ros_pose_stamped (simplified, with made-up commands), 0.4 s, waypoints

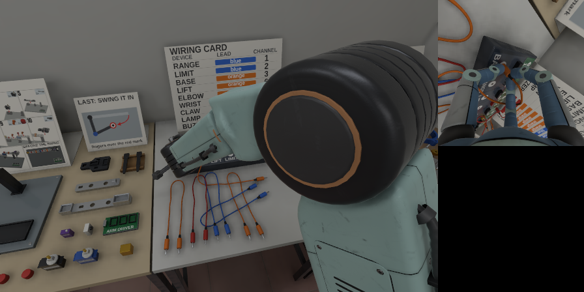R 549 221 66, 68 3 -73, 73 -2 68, 11, tips 0 -22 148, 8 3 142, -9 4 142. Base. Camera 62 195 598, 68 -13 -72, -19 -98 0
pose: {position: {x: 0.5491, y: 0.2209, z: 0.0662}, orientation: {x: 0.661, y: 0.656, z: 0.269, w: 0.247}}
gripper: {position: 0.0107}
thumb: {thumb_x: 0.0000, thumb_y: -0.0217, thumb_z: 0.1477}
index: {index_x: 0.0080, index_y: 0.0032, index_z: 0.1417}
middle: {middle_x: -0.0088, middle_y: 0.0042, middle_z: 0.1423}
base: {forward: 0.0000, left: 0.0000, turn_left: 0.000}

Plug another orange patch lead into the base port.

pose: {position: {x: 0.5487, y: 0.2208, z: 0.0687}, orientation: {x: 0.660, y: 0.655, z: 0.270, w: 0.249}}
gripper: {position: 0.0292}
thumb: {thumb_x: 0.0000, thumb_y: -0.0207, thumb_z: 0.1459}
index: {index_x: 0.0195, index_y: 0.0106, index_z: 0.1473}
middle: {middle_x: -0.0193, middle_y: 0.0106, middle_z: 0.1470}
